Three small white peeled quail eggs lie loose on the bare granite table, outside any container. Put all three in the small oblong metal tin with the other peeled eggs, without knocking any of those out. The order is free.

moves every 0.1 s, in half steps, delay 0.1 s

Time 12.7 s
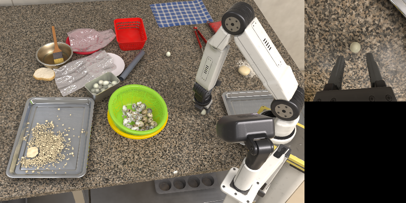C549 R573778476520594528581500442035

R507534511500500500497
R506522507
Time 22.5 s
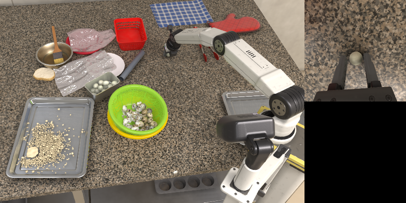C549 R539785573487591540596500529029

hold
R500500500500500500497
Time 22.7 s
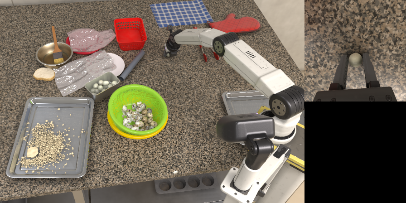C549 R539785573488591541596500529026

R500498500
R500498500500500500497
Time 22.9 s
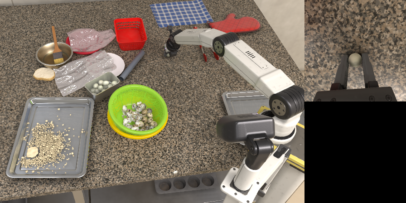C549 R539785573488591540596500529023

hold
hold
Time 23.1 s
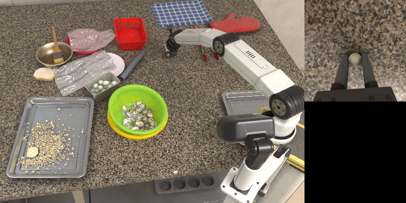C549 R539785573488591540596500529022

R500490500
R500478500
R495458497
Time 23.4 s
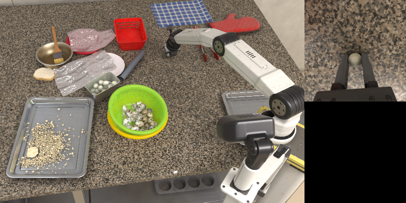C549 R539784573487591541596500530022

R487440491500498500500
R466432477502492501500
